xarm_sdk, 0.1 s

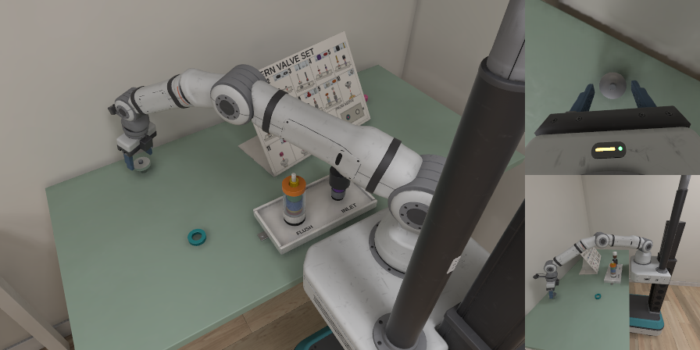R 742 417 852, 24 14 -96, 51 -86 0, 68. Base. Camera -236 453 1627, 65 -29 -70, -47 -88 -7
arm.set_servo_cartesian([742.1, 417.4, 852.0, 179.9, -15.9, 30.6])
arm.set_gripper_position(526)
base.move(0.0, 0.0, 0.0)

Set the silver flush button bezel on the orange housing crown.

arm.set_servo_cartesian([741.3, 417.6, 829.6, 179.9, -15.9, 30.6])
base.move(-0.1, 0.0, 0.0)
